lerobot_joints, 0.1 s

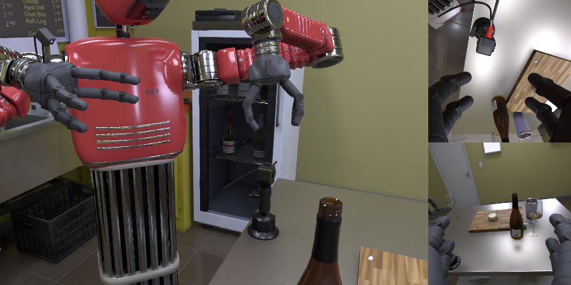R joints 45 44 -19 139 64 -62 116, 465 -93 383, 63 75 -22, 75 -66 -11, 126, tips 18 -74 147, 18 74 147, -18 74 147, -18 -74 147. L joints 115 66 -86 132 97 -96 -52, 397 272 296, 30 2 -95, 45 88 16, 74, tips 19 45 147, 18 -45 147, -18 -45 146, -18 45 147. Torso joints 505. Camera 1078 -145 505, -88 35 -31, 37 93 1
{"right_j1.pos": 44.6, "right_j2.pos": 44.4, "right_j3.pos": -18.8, "right_j4.pos": 138.9, "right_j5.pos": 64.4, "right_j6.pos": -61.9, "right_j7.pos": 115.7, "right_grip.pos": 100, "right_thumb_x.pos": 18.4, "right_thumb_y.pos": -73.8, "right_thumb_z.pos": 146.7, "right_index_x.pos": 18.4, "right_index_y.pos": 73.6, "right_index_z.pos": 146.7, "right_middle_x.pos": -18.4, "right_middle_y.pos": 73.6, "right_middle_z.pos": 146.7, "right_ring_x.pos": -18.4, "right_ring_y.pos": -73.6, "right_ring_z.pos": 146.7, "left_j1.pos": 114.9, "left_j2.pos": 66.0, "left_j3.pos": -86.3, "left_j4.pos": 132.0, "left_j5.pos": 97.2, "left_j6.pos": -96.1, "left_j7.pos": -52.2, "left_grip.pos": 58, "left_thumb_x.pos": 18.9, "left_thumb_y.pos": 44.6, "left_thumb_z.pos": 146.9, "left_index_x.pos": 18.4, "left_index_y.pos": -45.1, "left_index_z.pos": 146.7, "left_middle_x.pos": -18.4, "left_middle_y.pos": -44.8, "left_middle_z.pos": 146.3, "left_ring_x.pos": -18.4, "left_ring_y.pos": 44.8, "left_ring_z.pos": 146.6, "t1.pos": 505.0}

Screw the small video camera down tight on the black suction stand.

{"right_j1.pos": 44.6, "right_j2.pos": 44.4, "right_j3.pos": -18.8, "right_j4.pos": 138.9, "right_j5.pos": 64.4, "right_j6.pos": -61.9, "right_j7.pos": 115.7, "right_grip.pos": 100, "right_thumb_x.pos": 18.4, "right_thumb_y.pos": -73.8, "right_thumb_z.pos": 146.7, "right_index_x.pos": 18.4, "right_index_y.pos": 73.6, "right_index_z.pos": 146.7, "right_middle_x.pos": -18.4, "right_middle_y.pos": 73.6, "right_middle_z.pos": 146.7, "right_ring_x.pos": -18.4, "right_ring_y.pos": -73.6, "right_ring_z.pos": 146.7, "left_j1.pos": 115.0, "left_j2.pos": 67.8, "left_j3.pos": -85.5, "left_j4.pos": 136.9, "left_j5.pos": 88.6, "left_j6.pos": -93.6, "left_j7.pos": -46.5, "left_grip.pos": 59, "left_thumb_x.pos": 18.9, "left_thumb_y.pos": 44.9, "left_thumb_z.pos": 147.0, "left_index_x.pos": 18.4, "left_index_y.pos": -45.2, "left_index_z.pos": 146.9, "left_middle_x.pos": -18.4, "left_middle_y.pos": -45.2, "left_middle_z.pos": 146.3, "left_ring_x.pos": -18.4, "left_ring_y.pos": 45.1, "left_ring_z.pos": 146.6, "t1.pos": 504.9}
